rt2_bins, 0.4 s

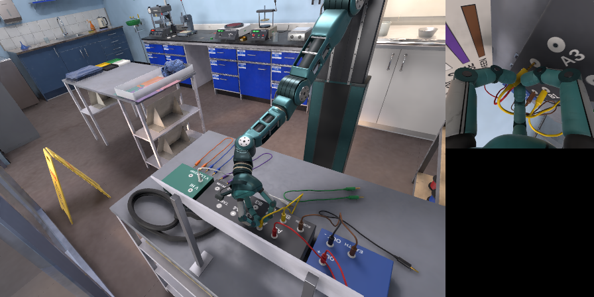R 700 20 908, 32 62 -72, -94 13 -31, 10, tips 0 -15 137, 9 5 134, -12 7 137. Base. Camera 1043 224 1503, -59 -54 -60, -59 79 -12

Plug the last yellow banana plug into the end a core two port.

0 126 125 125 124 131 128 255 128 128 128 128 128 128 128 128 128 128 128 128
